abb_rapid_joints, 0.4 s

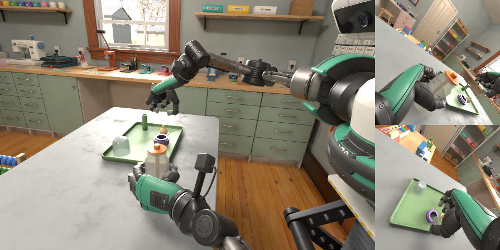R joints 102 53 -75 107 -120 88 -116, 590 -200 937, -2 0 -100, 98 -22 -2, 17, tips 17 24 107, 17 70 108, 6 44 74, -10 40 65, -21 39 59. L joints 39 49 -47 120 8 -20 127, 549 14 883, 23 -96 -18, -97 -23 -2, 49, tips 15 -12 124, 21 -76 125, 4 -76 125, -13 -78 121, -27 -90 109. Torso joints 155. Base. Camera 423 410 1174, 13 -91 -39, -99 -16 5
T_ROB_R: MoveAbsJ [101.6,52.7,-75.2,107.2,-120.4,87.5,-115.8], vmax, fine, tool0;
T_ROB_R: g_MoveTo 17.4;
T_ROB_R: Set_thumb [17.0,24.3,106.7];
T_ROB_R: Set_index [16.9,69.8,107.6];
T_ROB_R: Set_middle [6.2,43.6,74.2];
T_ROB_R: Set_ring [-9.6,39.9,65.4];
T_ROB_R: Set_little [-21.4,38.7,59.3];
T_ROB_L: MoveAbsJ [39.2,48.8,-46.8,119.9,7.5,-20.2,126.9], vmax, fine, tool0;
T_ROB_L: g_MoveTo 49.3;
T_ROB_L: Set_thumb [15.4,-11.9,124.0];
T_ROB_L: Set_index [20.7,-76.0,125.2];
T_ROB_L: Set_middle [4.2,-76.5,124.8];
T_ROB_L: Set_ring [-12.7,-78.3,121.4];
T_ROB_L: Set_little [-27.3,-90.3,108.8];
Set_torso [154.7];
Set_base [0.0,0.0,0.0];

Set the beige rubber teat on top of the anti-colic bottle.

T_ROB_R: MoveAbsJ [98.8,57.9,-76.3,101.7,-125.3,87.1,-110.4], vmax, fine, tool0;
T_ROB_R: Set_thumb [17.0,24.4,106.7];
T_ROB_R: Set_index [16.9,70.3,107.4];
T_ROB_R: Set_middle [6.2,43.6,74.3];
T_ROB_R: Set_ring [-9.7,40.1,65.5];
T_ROB_R: Set_little [-20.6,39.2,59.5];
T_ROB_L: MoveAbsJ [39.2,48.7,-47.0,119.7,7.6,-20.3,126.9], vmax, fine, tool0;
T_ROB_L: g_MoveTo 34.7;
T_ROB_L: Set_thumb [13.8,-24.7,122.6];
T_ROB_L: Set_index [20.9,-68.2,124.2];
T_ROB_L: Set_middle [4.1,-70.8,123.4];
T_ROB_L: Set_ring [-12.6,-77.1,121.6];
T_ROB_L: Set_little [-27.2,-89.6,108.9];
Set_base [0.0,0.2,0.0];
